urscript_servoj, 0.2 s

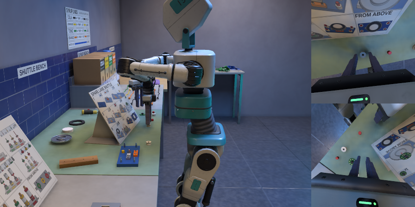R joints 88 57 -90 122 -92 89 113, 380 -224 89, 0 0 -100, 74 67 0, 22. L joints 96 0 -107 107 -89 72 -74, 298 -59 33, 0 0 -100, 0 -100 0, 44. Torso joints 385. Base. Camera 43 1615 565, 12 -96 -24, -99 -12 -1
servoj([1.5418, 0.9902, -1.5788, 2.1323, -1.6017, 1.5497, 1.9792]) # right
rq_move(211) # right
servoj([1.6771, -0.0084, -1.8735, 1.8616, -1.5495, 1.2523, -1.2930]) # left
rq_move(168) # left
set_torso([0.385])
set_base([0.000, 0.000, 0.0000])

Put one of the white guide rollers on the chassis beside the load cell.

servoj([1.6573, -0.0138, -1.8938, 1.8540, -1.5742, 1.2374, -1.2890]) # left
set_base([0.000, 0.000, -0.0001])
